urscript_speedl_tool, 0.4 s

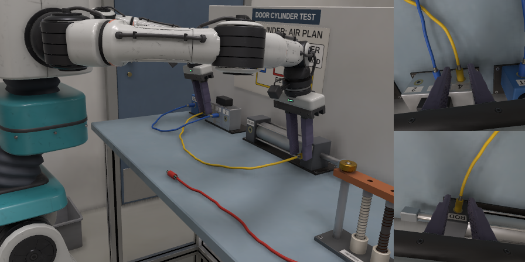R 279 348 932, 18 98 11, -52 0 86, 34. L 39 348 1349, 22 98 2, -49 10 86, 35. Base. Camera 404, 1 30 95, 100 -3 0

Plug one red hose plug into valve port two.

speedl(in_tool([0.023, 0.013, -0.080, -0.12, -0.01, -0.58]), a=5) # right
rq_move(186) # right
speedl(in_tool([0.035, 0.010, -0.087, -0.03, -0.01, 0.01]), a=5) # left
rq_move(186) # left
set_base([0.000, 0.000, 0.000])
